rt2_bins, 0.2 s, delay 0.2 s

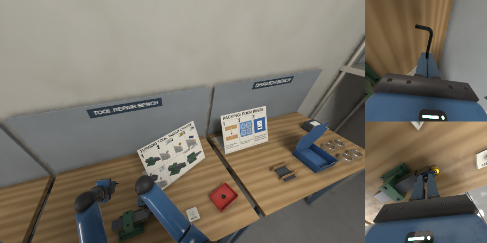R 387 165 99, 0 0 -100, 7 -100 0, 12. L 478 395 136, 68 9 -72, 72 9 69, 6. Base. Camera 117 4 860, 79 4 -62, 5 -100 0

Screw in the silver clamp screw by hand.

0 128 128 128 128 128 41 229 128 128 128 128 128 128 255 128 128 128
